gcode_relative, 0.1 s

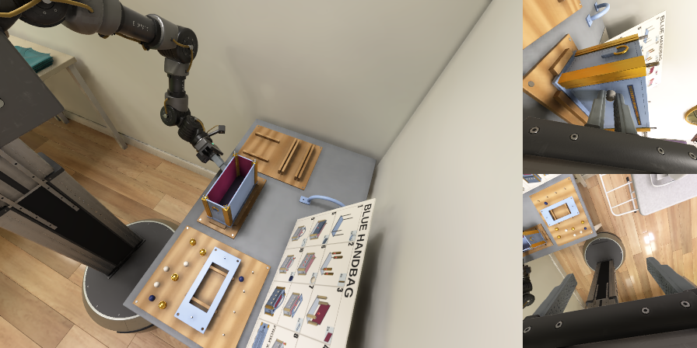R 335 -154 516, 0 0 -100, 0 -100 0, 110. L 333 404 76, 94 -26 -21, 6 -49 87, 14. Camera 676 56 735, -29 50 -82, 85 53 2

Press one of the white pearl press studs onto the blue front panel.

T2 G91 G1 X0.0 Y0.0 Z0.0 A0.0 B0.0 C0.0 S0.0
